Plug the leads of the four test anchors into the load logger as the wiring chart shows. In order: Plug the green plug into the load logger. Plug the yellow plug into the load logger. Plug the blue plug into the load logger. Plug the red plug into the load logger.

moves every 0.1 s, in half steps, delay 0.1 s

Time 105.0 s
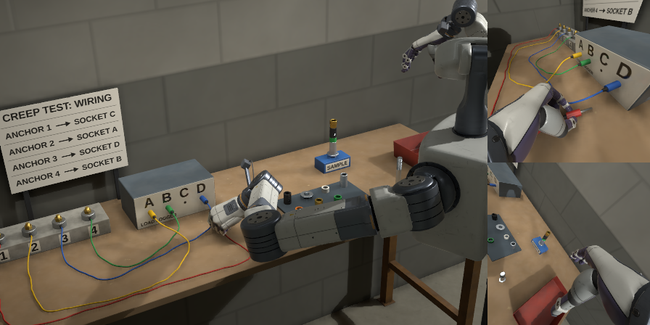C526 R630660732500600500420500561096t515488623i521606624m504606625r487607622l472604602e701674711 L470746655481586547593500537002t517465623i516441624m507456563r490459557l478459551e503694560

L503484504
L512458508500498500500
L517438511500496500500t500488497i502511497
L505434507500494500500t500494499i501506499e494468512
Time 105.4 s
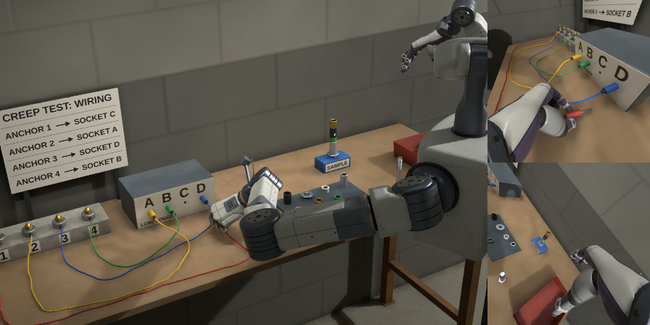C526 R630660732500600500420500561096t515488623i521606624m504606625r487607622l472604602e701674711 L471743656481587546593500537003t516465623i516441624m507455562r490457556l478459551e503693560

L484440505500492500500
L452462502500492500500i501507498
L429484502500492500500t500491498i501509498
L422500503500492500500
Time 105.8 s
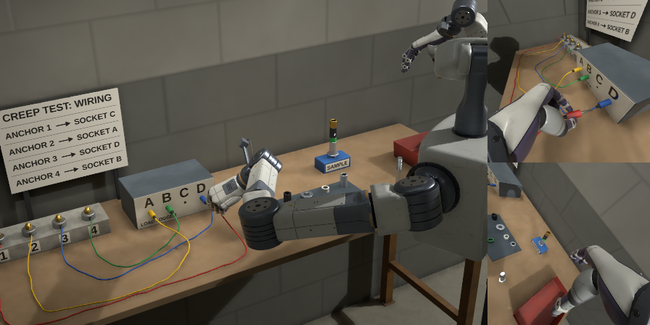C526 R630660732500600500420500561096t515488623i521606624m504606625r487607622l472604602e701674711 L468731657478586545591500542004t516466624i516440625m507455562r490457556l478459551e502687563

L430506505500492500500t500489497i501511497
L451516508t501487496i502513495
L472526510t502485495i503515494e504504518
L486524511t502483494i503517493
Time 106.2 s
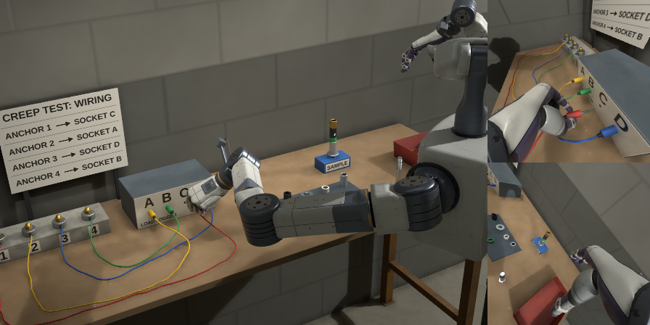C526 R630660732500600500420500561096t515488623i521606624m504606625r487607622l472604602e701674711 L454732658477587544588500547003t515466624i516440625m507455562r490457556l478459551e503688566

L493512510t501489497i501510497
L499506506t501492497i501507497
hold
hold
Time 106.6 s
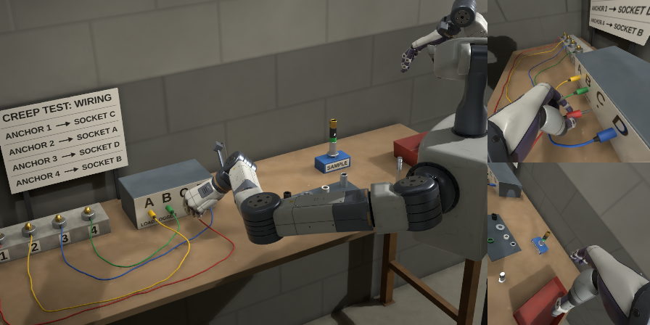C526 R630660732500600500420500561096t515488623i521606624m504606625r487607622l472604602e701674711 L452735660477587544588500547003t515466624i516440625m507455562r490457556l478459551e503688569

hold
L494500499
L490498502
L490498506
